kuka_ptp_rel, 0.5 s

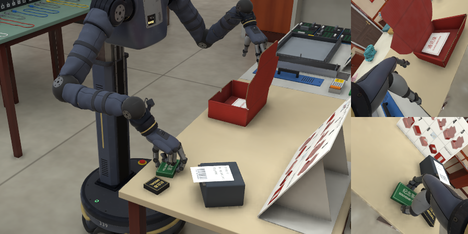R joints -5 49 12 94 63 -61 -22, 479 -478 815, 2 0 -100, 97 25 2, 54, tips 15 11 124, 24 81 126, 6 79 126, -10 40 66, -22 39 60. L joints 14 33 2 126 50 -96 -5, 460 257 942, 0 0 -100, -86 51 0, 96, tips 15 12 123, 24 -106 124, 6 -106 125, -10 -40 66, -21 -39 60. Torso joints 700. Base. Camera 1098 -1535 1624, -44 77 -46, 87 50 1

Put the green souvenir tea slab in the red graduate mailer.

R: PTP_REL {A1 0.16, A2 2.04, A3 1.51, A4 2.56, A5 0.99, A6 -2.70, A7 2.41}
R: GRIP(34.6)
R: SET_thumb({thumb_x 1.0, thumb_y 25.7, thumb_z -3.6})
R: SET_index({index_x -1.2, index_y -13.6, index_z -2.6})
R: SET_middle({middle_x 0.0, middle_y -8.7, middle_z -3.1})
R: SET_ring({ring_x 0.1, ring_y 0.4, ring_z -4.1})
R: SET_little({little_x 1.0, little_y 1.8, little_z -5.0})
